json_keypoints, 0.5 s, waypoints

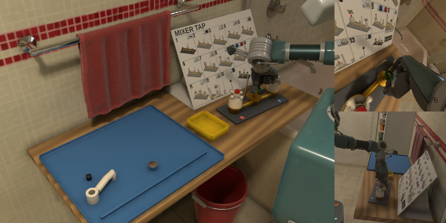R 384 -551 73, 0 0 -100, 5 -100 0, 16, tips 17 25 107, 17 68 108, 6 44 64, -10 42 57, -22 41 52. Base. Camera 49 486 698, 48 -67 -57, -81 -58 1
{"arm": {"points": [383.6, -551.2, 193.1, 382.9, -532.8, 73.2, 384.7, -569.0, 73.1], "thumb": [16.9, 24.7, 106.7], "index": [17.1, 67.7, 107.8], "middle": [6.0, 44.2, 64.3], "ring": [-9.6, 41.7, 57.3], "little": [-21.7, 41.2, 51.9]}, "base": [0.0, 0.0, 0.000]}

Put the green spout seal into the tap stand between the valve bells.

{"arm": {"points": [383.2, -551.3, 186.8, 382.8, -540.3, 66.8, 383.9, -561.7, 66.8], "thumb": [16.8, 26.3, 105.7], "index": [18.3, 63.6, 106.4], "middle": [6.0, 44.3, 64.3], "ring": [-9.7, 41.8, 57.0], "little": [-21.4, 41.2, 51.9]}}
